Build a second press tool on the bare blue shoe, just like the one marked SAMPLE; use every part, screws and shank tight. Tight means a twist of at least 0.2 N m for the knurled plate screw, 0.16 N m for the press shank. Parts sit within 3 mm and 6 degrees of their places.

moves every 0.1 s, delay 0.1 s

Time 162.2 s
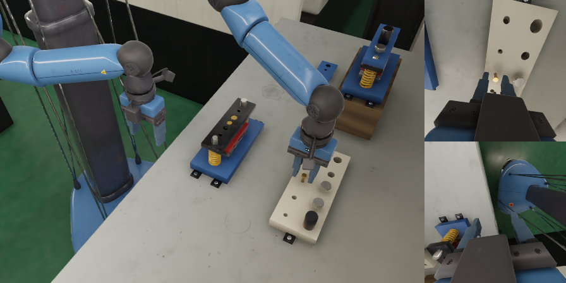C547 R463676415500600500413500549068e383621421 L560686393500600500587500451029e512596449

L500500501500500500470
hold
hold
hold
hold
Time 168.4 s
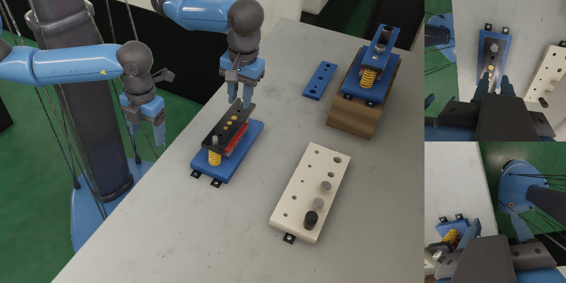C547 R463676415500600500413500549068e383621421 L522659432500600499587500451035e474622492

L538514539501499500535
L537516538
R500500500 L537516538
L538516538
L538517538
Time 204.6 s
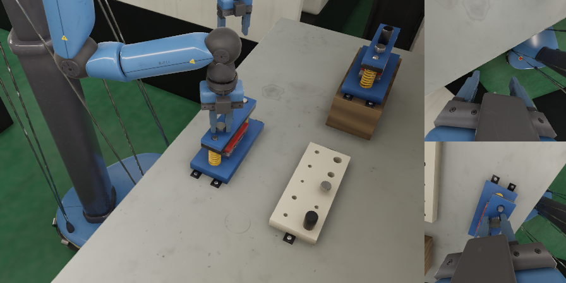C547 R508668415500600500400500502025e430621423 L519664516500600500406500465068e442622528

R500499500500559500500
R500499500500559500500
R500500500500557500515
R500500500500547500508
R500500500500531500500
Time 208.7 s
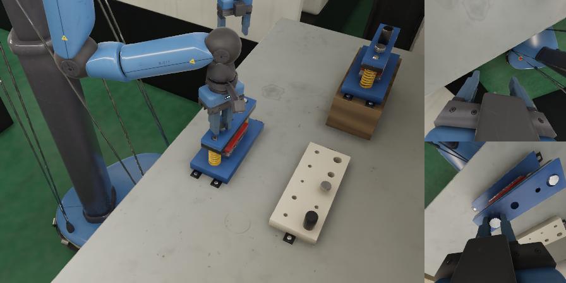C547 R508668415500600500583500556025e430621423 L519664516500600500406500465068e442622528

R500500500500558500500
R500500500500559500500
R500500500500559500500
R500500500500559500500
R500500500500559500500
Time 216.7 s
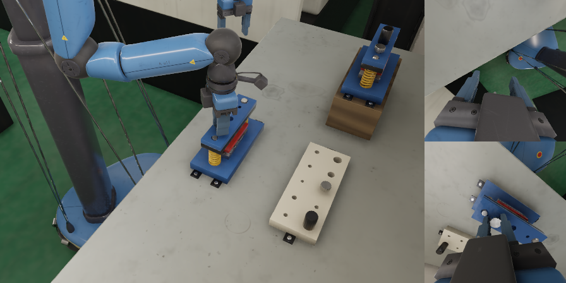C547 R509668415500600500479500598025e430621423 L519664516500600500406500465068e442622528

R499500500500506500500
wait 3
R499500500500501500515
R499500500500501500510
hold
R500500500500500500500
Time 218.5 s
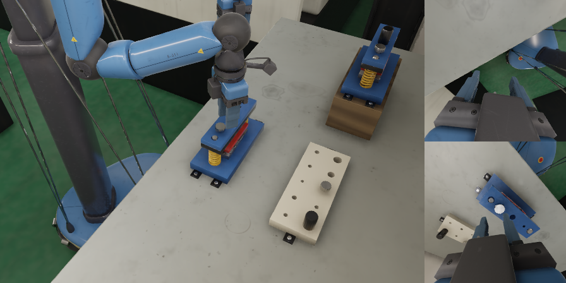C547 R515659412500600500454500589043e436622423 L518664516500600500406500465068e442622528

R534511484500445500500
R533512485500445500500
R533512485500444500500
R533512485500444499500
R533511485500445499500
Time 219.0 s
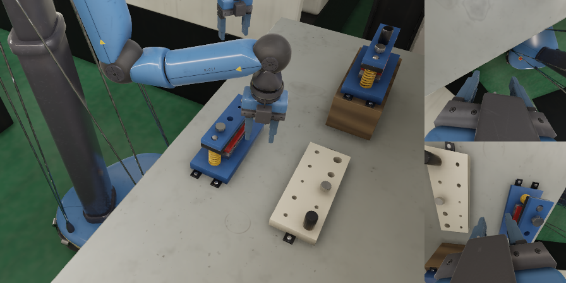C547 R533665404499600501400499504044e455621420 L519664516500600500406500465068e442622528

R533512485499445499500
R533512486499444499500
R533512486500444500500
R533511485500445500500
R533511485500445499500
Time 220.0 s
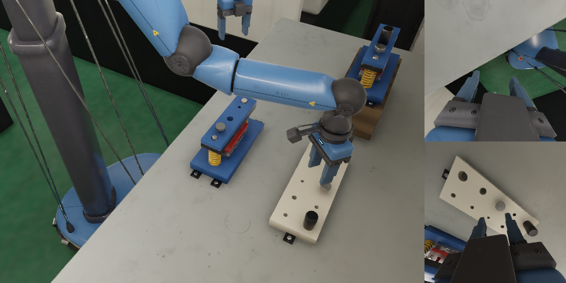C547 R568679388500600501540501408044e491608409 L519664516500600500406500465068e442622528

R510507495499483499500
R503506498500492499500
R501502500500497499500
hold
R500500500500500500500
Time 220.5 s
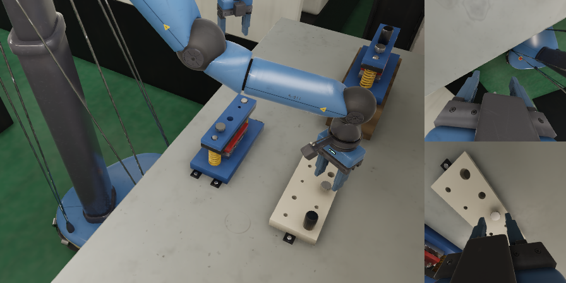C547 R572681387500600500560500420044e497603407 L519664516500600500406500465068e442622528

hold
R500499500
hold
hold
R499510500
R499519500
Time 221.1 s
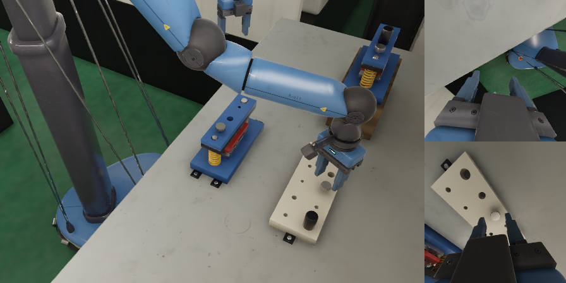C547 R572681387500600500560500420044e497603407 L519664516500600500406500465068e442622528

R500517500
R501511500
R500505500
hold
hold
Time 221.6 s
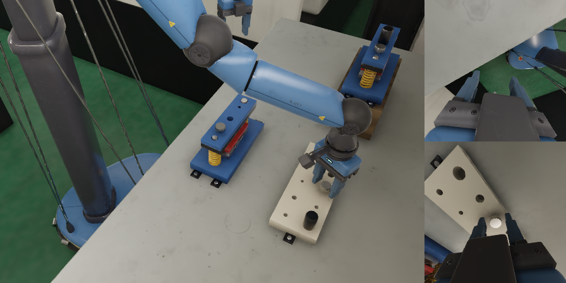C547 R572689387500600500560500420044e500600406 L519664516500600500406500465068e442622528

R499500500500500500470
hold
hold
hold
hold
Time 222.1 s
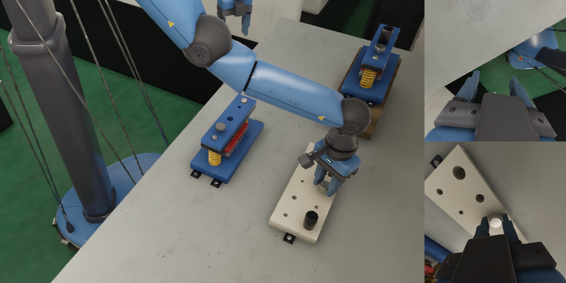C547 R572689387500600500560500420026e500601406 L519664516500600500406500465068e442622528

hold
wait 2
R500482500
R499464501500498500500
R493455507500490500500
R486453514500482500500
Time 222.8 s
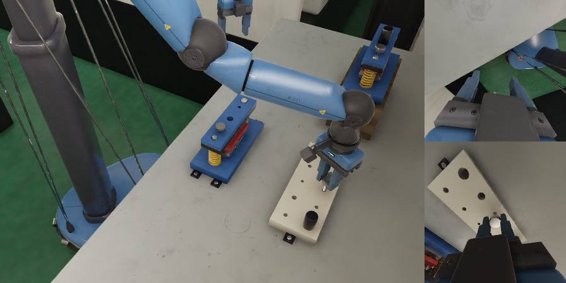C547 R572683387500600500560500420025e497604407 L519664516500600500406500465068e442622528

R477460523500470500500
R468471532500456501500
R463482538500448501500
R462489539500447501500
R462493539500447501500
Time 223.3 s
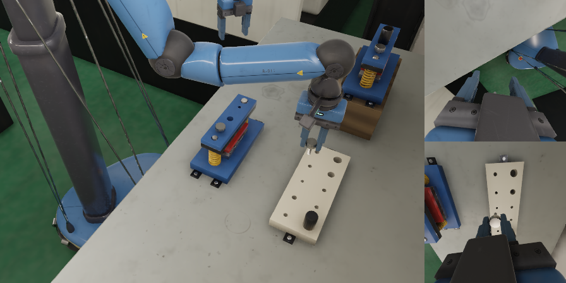C547 R559663400501600500596499474025e480614415 L519664516500600500406500465068e442622528

R462494539500447501500
R462494538501447501500
R462494538501446501500
R462495538501447500500
R463495537500449500500
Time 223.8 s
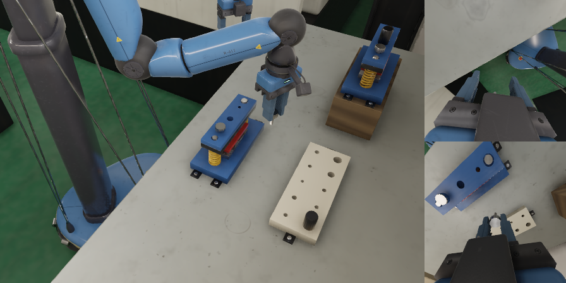C547 R538659421500600500574500567025e461621422 L519664516500600500406500465068e442622528

R468495532500455500500
R474496526501463501500
R482500518501474501500
R489503511500485500500
R495503505500493500500
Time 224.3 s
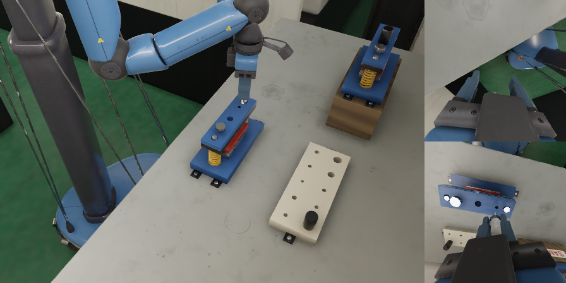C547 R523657437500600500509500600025e448622423 L519664516500600500406500465068e442622528

hold
hold
hold
hold
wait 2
R500505500
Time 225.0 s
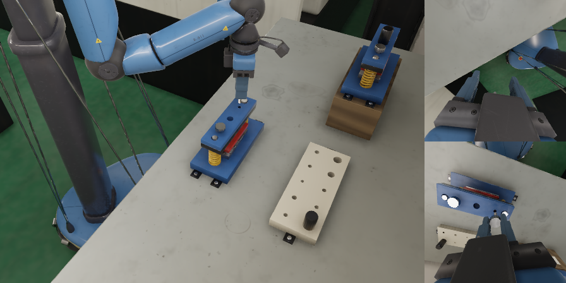C547 R521658438500600500502500600025e446622422 L519664516500600500406500465068e442622528

R500510499
R500510499
R500508500
R500509500
R500510500
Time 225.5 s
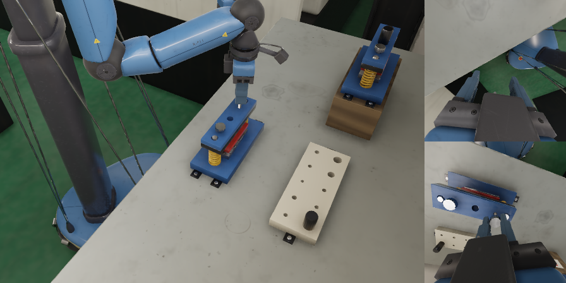C547 R521663438500600500503500600025e445622422 L519664516500600500406500465068e442622528

R499509500
R500508500
R500505500
hold
hold
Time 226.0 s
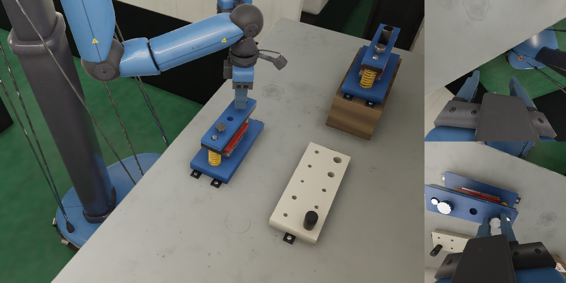C547 R521667438500600500502500600025e444622422 L519664516500600500406500465068e442622528

hold
R500501500501513500500
R500502500501527500500
R500501500500542500500
R500501500500553500500
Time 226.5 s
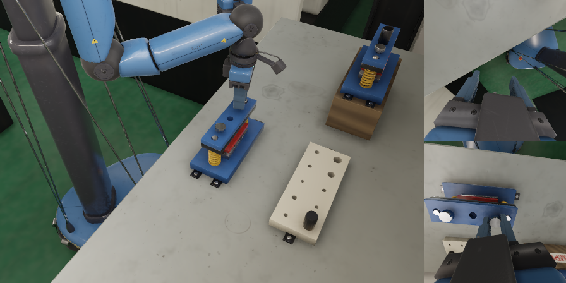C547 R521667438500600500529500596025e444622422 L519664516500600500406500465068e442622528

R500501500500558500500
R500501500500560500500
R500501500500560500500
R501501500500560500500
R501501500500560500500
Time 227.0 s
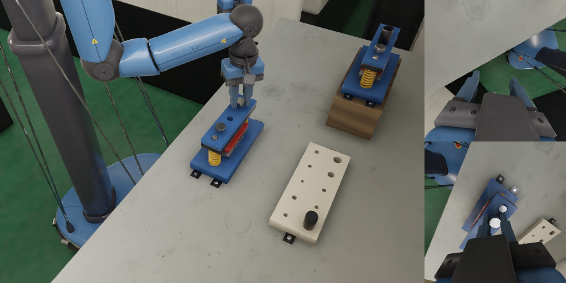C547 R521667438500600500596500528025e444622422 L519664516500600500406500465068e442622528

R501501500500560500500
R501501500500560500500
R501501500500560500500
R501501500500560500500
R501501500500560500500
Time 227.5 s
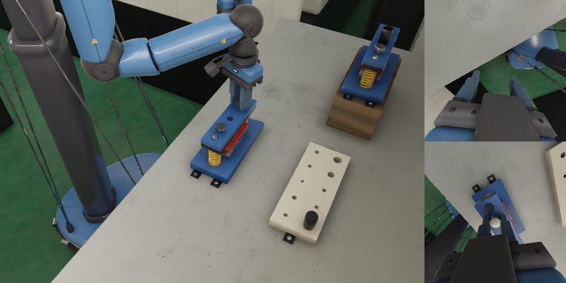C547 R521667438500600500558500419025e444622422 L519664516500600500406500465068e442622528

R501501500500560500500
R501501500500560500500
R501501500500560500500
R501501500500560500500
R501501500500560500500
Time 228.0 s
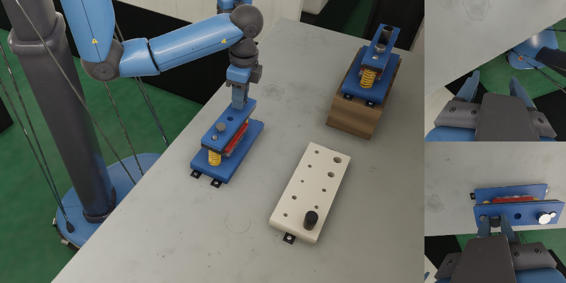C547 R521667438500600500452500412025e444622422 L519664516500600500406500465068e442622528

R501501500500560500500
R501500500500559500500
R500500500500559500500
R500500500500560500500
R501500500500560500500
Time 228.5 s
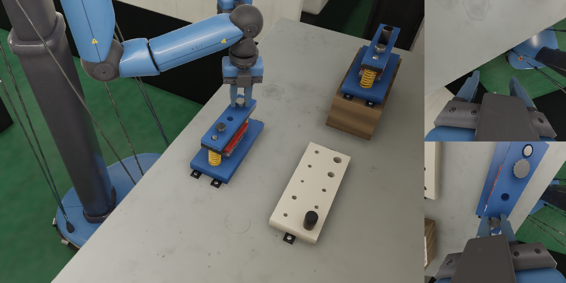C547 R521667438500600500400500505025e444622422 L519664516500600500406500465068e442622528

R501500500500559500500
R500500500500557500515
R500500500500547500508
R500500500500531500500
R500500500500506500500
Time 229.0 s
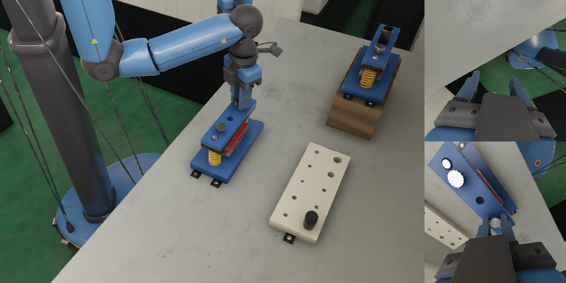C547 R521667438500600500445500583025e444622422 L519664516500600500406500465068e442622528

R500500500500480500500
R500500500500460500500
R500500500500447500500
R500500500500442500500
R500500500500441500500
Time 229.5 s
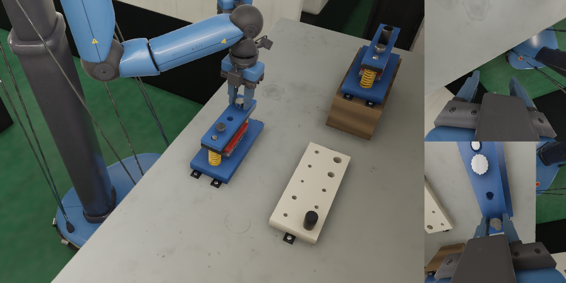C547 R521667438500600500415500553033e444622422 L519664516500600500406500465068e442622528

R500500500500441500500
R500499500500441500500
R500499500500441500500
R500500500500441500500
R499500499500441500500
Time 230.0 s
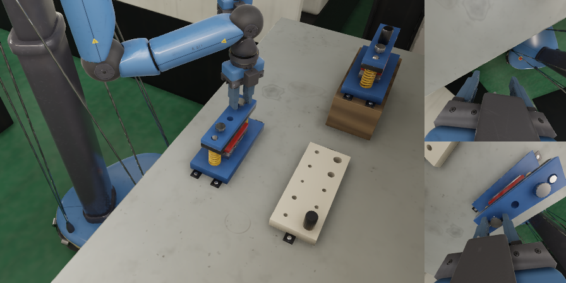C547 R522667438500600500422500438033e444622422 L519664516500600500406500465068e442622528

R499500499500441500500
R500500500500441500500
R500500500500441500500
R500499500500440500500
R500499500500441500500
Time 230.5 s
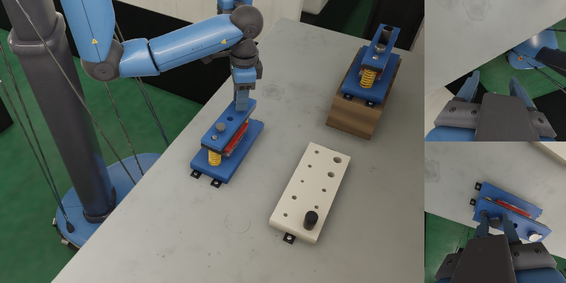C547 R521667438500600500522500403033e444622422 L519664516500600500406500465068e442622528

R500500500500441500500
R500500500500441500500
R500500500500441500500
R500500500500441500500
R500500500500441499500
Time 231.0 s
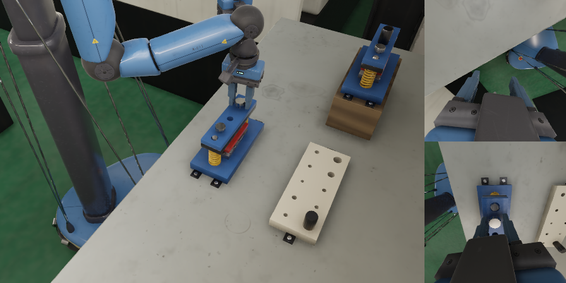C547 R521667438500600500598501478033e444622422 L519664516500600500406500465068e442622528

R499499500500441499500
R499499500500441500500
R500500500500443500480
R500500500500453500500
R500500500500469500500
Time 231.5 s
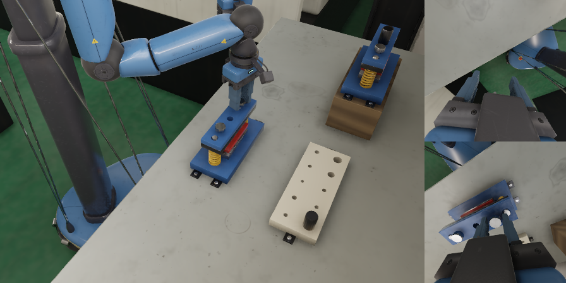C547 R521667438500600500565500576033e444622422 L519664516500600500406500465068e442622528

R500500500500495500500
R500500500500520500500
R500500500500540500500
R500500500500553500500
R500500500500558500500
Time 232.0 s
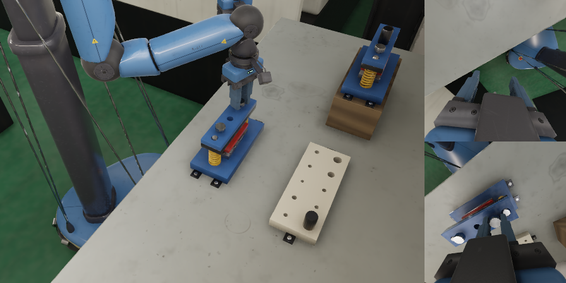C547 R521667438500600500582500557025e444622422 L519664516500600500406500465068e442622528

R500500500500559500500
R500500500500559500500
R501500500500559500500
R501500500500559500500
R501500500500559500500
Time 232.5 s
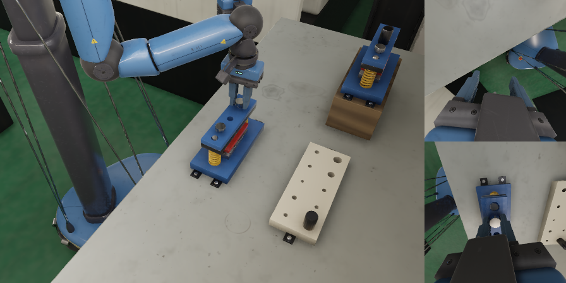C547 R521667438500600500587500451025e444622422 L519664516500600500406500465068e442622528

R501500500500559500500
R501500500500559500500
R501500500500560500500
R501500500500559500500
R501500500500559500500
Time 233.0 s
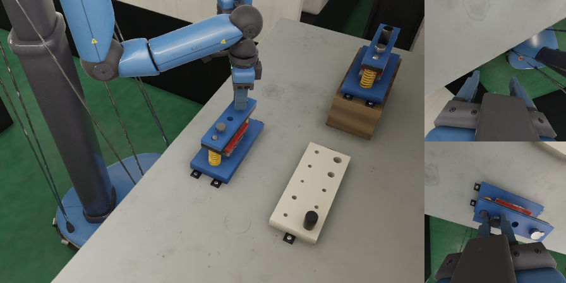C547 R521667438500600500494500400025e444622422 L519664516500600500406500465068e442622528

R501500500500560500500
R501500500500559500500
R501500500500559500500
R501500499500559500500
R501500499500559500500
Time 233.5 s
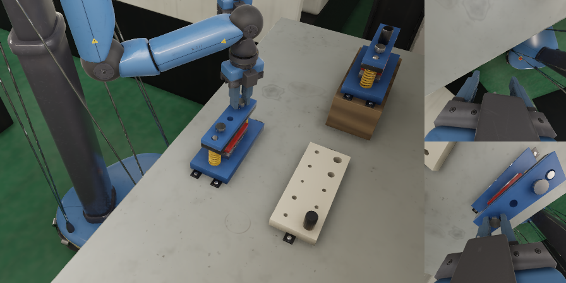C547 R521667438500600500408500462025e444622422 L519664516500600500406500465068e442622528

R500500499500560500500
R500500499500560500500
R500500499500559500500
R500500499500557500515
R500500499500547500508
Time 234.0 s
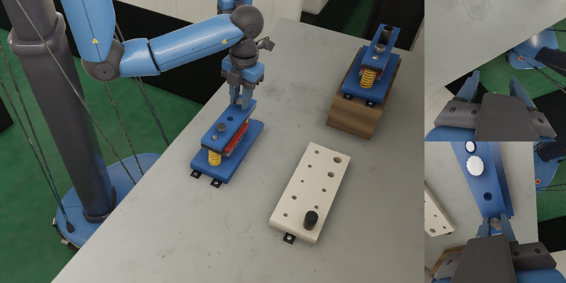C547 R521667438500600500425500566025e444622422 L519664516500600500406500465068e442622528

R500500499500533500500
R500500500500518500500
hold
hold
hold
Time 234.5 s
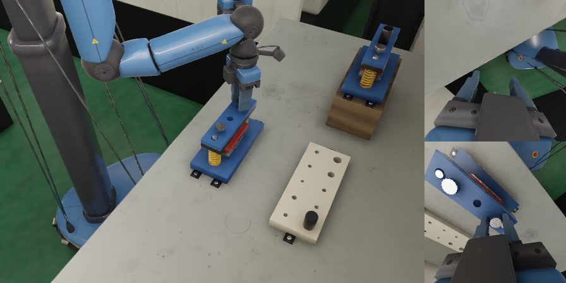C547 R522667438500600500459500591033e444622422 L519664516500600500406500465068e442622528

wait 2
R499500499500488500500
R500500499500473500500
R500499500500458500500
R500499500500447500500
R500500500500442500500
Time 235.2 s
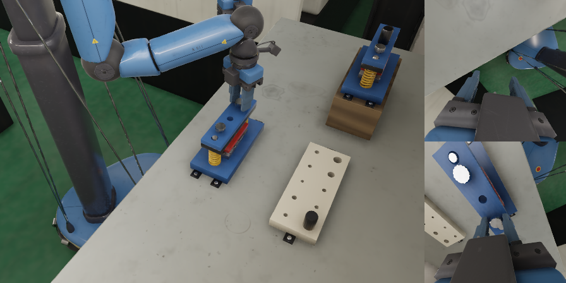C547 R521667438500600500428500570033e444622422 L519664516500600500406500465068e442622528

R500500500500441500500
R500500500500441500500
R500500500500441500500
R499500500500441500500
R499500500500441500500
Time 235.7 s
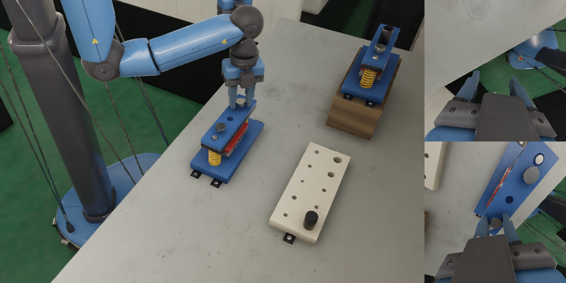C547 R522667438500600500406500467033e444622422 L519664516500600500406500465068e442622528

R500499500500441500500
R500499500500441500500
R500500500500441500500
R500500500500441500500
R500500500500441501500
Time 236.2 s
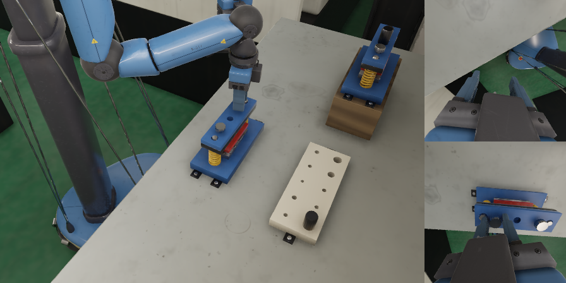C547 R521667438500600500489500401033e444622422 L519664516500600500406500465068e442622528

R500500500500441500500
R500500500500441500500
R500499500500441500500
R500499500500440500500
R500500500500441500500
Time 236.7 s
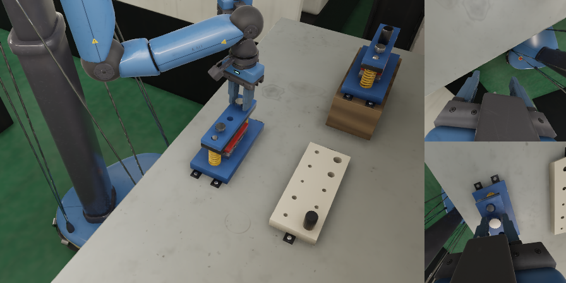C547 R521667438500600500585500447033e444622422 L519664516500600500406500465068e442622528

R500500500500441500500
R500500500500441500500
R500500500500441500500
R499500500500443500480
R499499500500453500500
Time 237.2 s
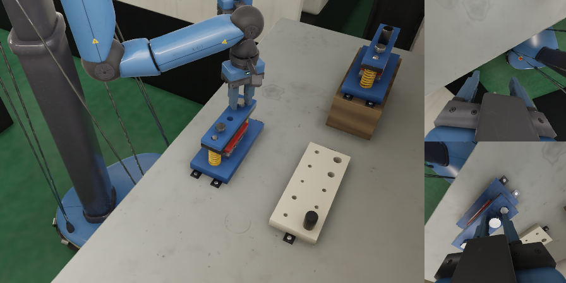C547 R522667438500600500585500553033e444622422 L519664516500600500406500465068e442622528

R500499500500469499500
R500500500500495499500
R500500500500519500500
R500500500500540500500
R500500500500553500500
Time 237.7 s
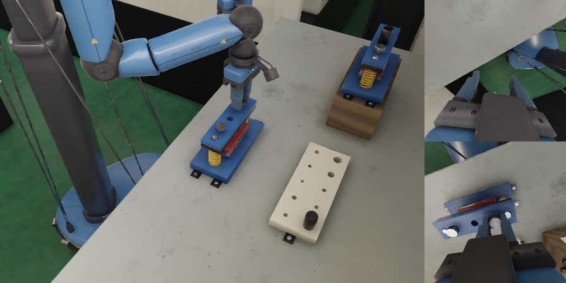C547 R521667438500600500562500578025e444622422 L519664516500600500406500465068e442622528

R500500500500558500500
R500500500500559500500
R500500501500560500500
R500500501500559500500
R501500501500559500500
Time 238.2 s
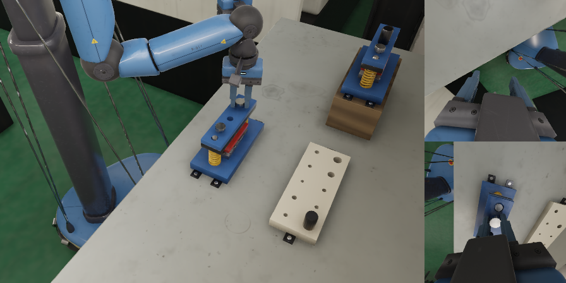C547 R521667438500600500598500483025e444622422 L519664516500600500406500465068e442622528

R501500500500559500500
R501500500500559500500
R501500500500559500500
R501500500500560499500
R501500500500559499500
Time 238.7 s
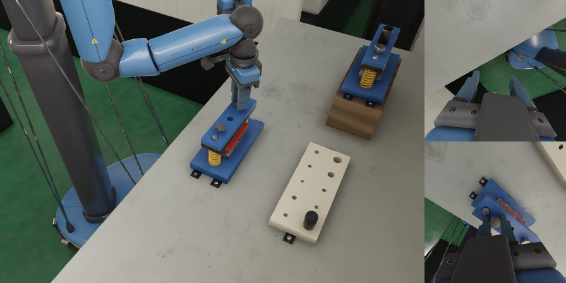C547 R521667438499600500538500408025e444622422 L519664516500600500406500465068e442622528

R501500500500559500500
R501500500500559500500
R501500500500559500500
R501500499500559500500
R501500499500560500500
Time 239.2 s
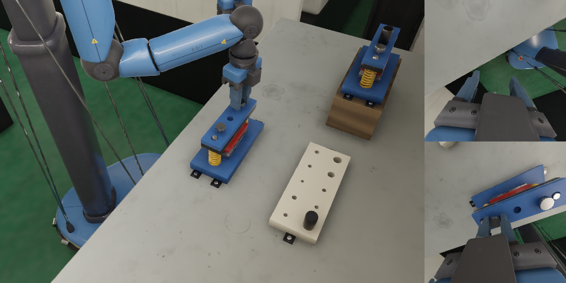C547 R521667438500600500433500425025e444622422 L519664516500600500406500465068e442622528

R501500499499560500500
R500500499499559500500
R500500499499559500500
R500500499500559500500
R500500499500557500515
